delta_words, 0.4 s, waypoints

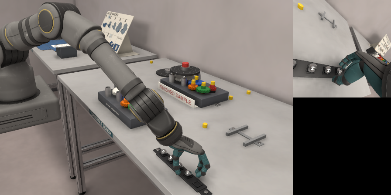R 107 437 541, 0 100 0, 100 0 -3, 37, tips 13 14 105, 18 64 106, 4 64 105. Base. Camera 457, 0 40 92, 100 0 0

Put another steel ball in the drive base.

R right 0 tipaway 0 close 13t500507500i500493500m500495500 B500500500
